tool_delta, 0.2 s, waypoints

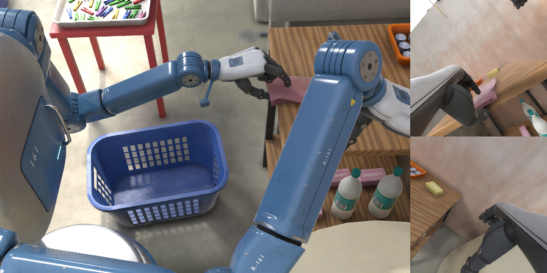R 328 763 563, 0 100 0, 100 0 -1, 136, tips 21 -15 175, 30 148 177, 6 149 178, -18 150 173, -40 147 146. L 170 1016 970, 69 72 5, -72 69 -5, 28, tips 21 -31 176, 22 -101 178, 9 -61 106, -14 -57 94, -30 -56 85. Camera 1830, -4 79 62, 100 5 0

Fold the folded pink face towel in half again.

R500500500500500500500 L501496496500500500499t500500500i500500500m500499500r500500500l500500500
